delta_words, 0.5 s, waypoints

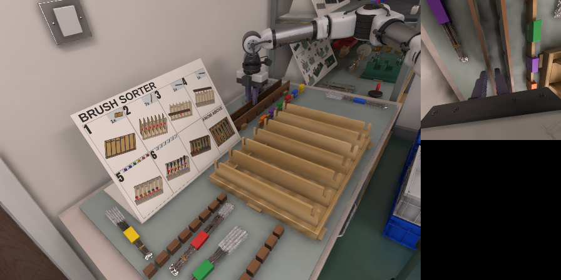R 120 450 882, 0 100 0, 75 0 -66, 18. Base. Camera 1308, -6 58 81, 99 10 0

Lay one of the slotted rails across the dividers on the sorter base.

R left 1 down 9 near 1 tipaway 0 close 18
